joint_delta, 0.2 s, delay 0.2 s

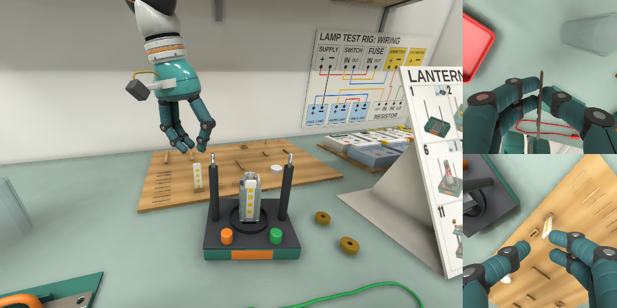R joints 106 24 -99 60 106 -82 9, 543 -46 948, 0 -17 -99, 71 69 -12, 20, tips 0 -19 145, 12 18 147, -12 18 147. L joints 64 93 -63 112 -76 63 -26, 417 336 954, 14 -27 -95, 51 -80 30, 0, tips 0 9 145, 12 -8 146, -12 -7 146. Torso joints 486. Base. Head -16 24. Camera 197 -25 1077, 88 -25 -41, -27 -96 0

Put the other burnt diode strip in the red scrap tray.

R486488498488491508500499t500500500i500500500m500500500 L419596476519348414360500t500489495i500508497m500510495 E500500
